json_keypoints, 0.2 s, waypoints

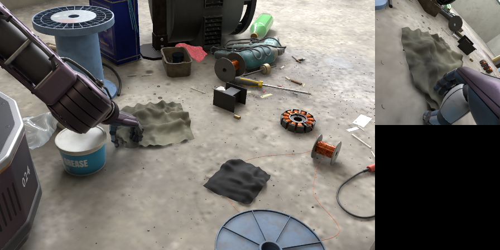R 314 -424 12, 0 0 -100, 60 -80 0, 40, tips 13 13 104, 18 65 105, 3 65 105, -10 66 102, -24 68 92. Camera -585 -496 636, 84 -10 -54, -11 -99 2
{"arm": {"points": [314.2, -423.1, 132.5, 296.0, -399.7, 12.4, 332.0, -447.6, 12.5], "thumb": [12.8, 12.9, 104.5], "index": [17.8, 65.4, 105.2], "middle": [3.2, 65.4, 105.0], "ring": [-10.5, 66.1, 102.3], "little": [-23.7, 67.8, 92.2]}}

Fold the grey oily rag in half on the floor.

{"arm": {"points": [314.1, -423.3, 131.2, 296.8, -400.8, 11.2, 331.1, -446.4, 11.2], "thumb": [12.8, 17.9, 104.0], "index": [17.8, 64.1, 105.2], "middle": [3.3, 65.8, 105.3], "ring": [-10.5, 60.6, 102.3], "little": [-22.7, 62.8, 92.2]}}
